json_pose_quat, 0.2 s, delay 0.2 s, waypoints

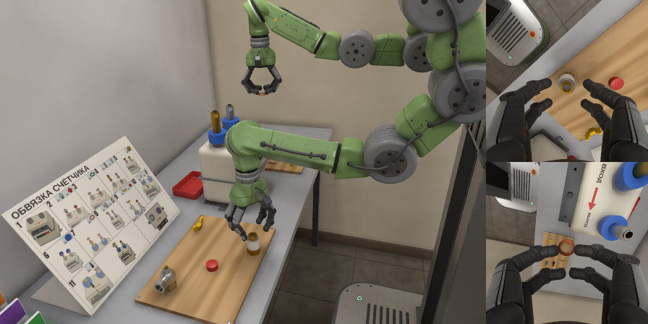R 514 -175 1029, 0 -1 -100, 97 25 -1, 19, tips 18 -17 131, 18 17 130, -18 10 127, -18 -10 127. L 426 216 794, -1 0 -100, 64 77 0, 47, tips 18 32 147, 18 -32 147, -18 -32 146, -18 31 147. Base. Camera 147 891 1370, 35 -81 -46, -93 -36 -7
{"right": {"position": [0.514, -0.175, 1.029], "rotation": [0.001, 0.614, 0.790, -0.004], "gripper": 0.019, "thumb": [0.018, -0.017, 0.131], "index": [0.018, 0.017, 0.130], "middle": [-0.018, 0.010, 0.127], "ring": [-0.018, -0.010, 0.127]}, "left": {"position": [0.426, 0.216, 0.794], "rotation": [0.003, -0.341, -0.940, 0.002], "gripper": 0.047, "thumb": [0.018, 0.032, 0.147], "index": [0.018, -0.032, 0.147], "middle": [-0.018, -0.032, 0.146], "ring": [-0.018, 0.031, 0.147]}, "base": [0.000, 0.000, 0.000]}

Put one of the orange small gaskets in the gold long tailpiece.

{"right": {"position": [0.554, -0.080, 1.037], "rotation": [0.001, 0.557, 0.830, 0.001], "gripper": 0.004, "thumb": [0.018, -0.012, 0.128], "index": [0.018, 0.009, 0.127], "middle": [-0.018, 0.011, 0.127], "ring": [-0.018, -0.011, 0.127]}, "left": {"position": [0.425, 0.216, 0.794], "gripper": 0.049, "middle": [-0.018, -0.033, 0.147], "ring": [-0.018, 0.032, 0.147]}}
